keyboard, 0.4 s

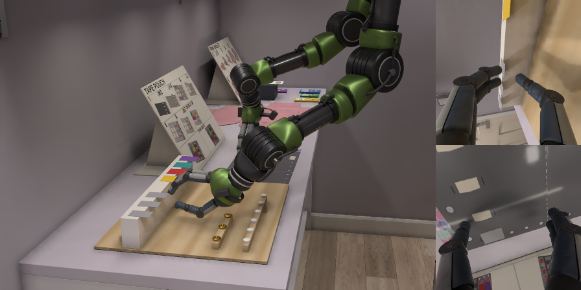R 92 526 1652, -4 99 -15, -40 -15 -90, 126, tips 0 -76 145, 12 74 147, -12 74 147. L -103 483 1176, -94 26 22, 25 97 -5, 23, tips 0 21 145, 12 -19 147, -12 -19 147. Base. Camera 562, -1 29 96, 100 3 0

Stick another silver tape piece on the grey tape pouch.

R> d11 f6 s2 i5 q6 l1 L> x1
